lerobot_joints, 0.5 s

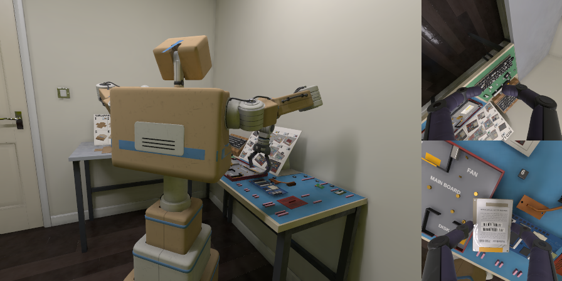R joints 115 48 -123 118 -63 5 -92, 364 -298 63, 6 9 -99, -35 -93 -11, 64, tips 0 -40 146, 0 40 146. L joints 121 61 -107 119 -62 -11 -18, 491 315 213, 62 -17 -77, 77 31 56, 32, tips 0 25 130, 0 -24 130. Torso joints 453. Base. Camera -660 -365 400, 93 31 -19, 32 -95 4
{"right_j1.pos": 115.0, "right_j2.pos": 47.9, "right_j3.pos": -123.3, "right_j4.pos": 118.0, "right_j5.pos": -62.6, "right_j6.pos": 4.9, "right_j7.pos": -92.0, "right_grip.pos": 51, "right_thumb_x.pos": 0.0, "right_thumb_y.pos": -40.1, "right_thumb_z.pos": 145.8, "right_index_x.pos": 0.0, "right_index_y.pos": 40.3, "right_index_z.pos": 146.2, "left_j1.pos": 121.3, "left_j2.pos": 61.1, "left_j3.pos": -106.5, "left_j4.pos": 119.3, "left_j5.pos": -61.9, "left_j6.pos": -10.8, "left_j7.pos": -17.5, "left_grip.pos": 25, "left_thumb_x.pos": 0.0, "left_thumb_y.pos": 24.7, "left_thumb_z.pos": 130.2, "left_index_x.pos": 0.0, "left_index_y.pos": -24.0, "left_index_z.pos": 130.5, "t1.pos": 453.1, "forward.pos": 0.0, "left.pos": 0.0, "turn_left.pos": 0.0}

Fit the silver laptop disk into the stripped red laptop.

{"right_j1.pos": 112.0, "right_j2.pos": 32.1, "right_j3.pos": -119.6, "right_j4.pos": 117.2, "right_j5.pos": -58.5, "right_j6.pos": 1.9, "right_j7.pos": -120.3, "right_grip.pos": 39, "right_thumb_x.pos": 0.0, "right_thumb_y.pos": -20.6, "right_thumb_z.pos": 142.0, "right_index_x.pos": 0.0, "right_index_y.pos": 11.3, "right_index_z.pos": 140.2, "left_j1.pos": 121.4, "left_j2.pos": 61.2, "left_j3.pos": -106.5, "left_j4.pos": 119.4, "left_j5.pos": -61.9, "left_j6.pos": -10.8, "left_j7.pos": -17.6, "left_grip.pos": 26, "left_thumb_x.pos": 0.0, "left_thumb_y.pos": 25.1, "left_thumb_z.pos": 130.3, "left_index_x.pos": 0.0, "left_index_y.pos": -24.4, "left_index_z.pos": 130.9, "t1.pos": 453.2, "forward.pos": -0.2, "left.pos": -0.1, "turn_left.pos": 0.0}
